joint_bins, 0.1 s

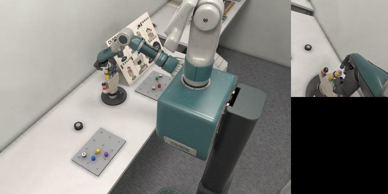R joints 28 36 -9 95 53 -79 -17, 589 -255 976, 2 1 -100, 87 50 2, 17, tips 16 25 107, 17 70 107, 6 43 74, -10 40 66, -21 39 59. Torso joints 776. Base. Camera -84 516 1809, 35 -61 -71, -87 -50 0

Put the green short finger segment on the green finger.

131 129 128 129 129 125 130 45 128 128 128 128 128 128 128 128 128 128 128 128 128 128 128 128 128 128 128
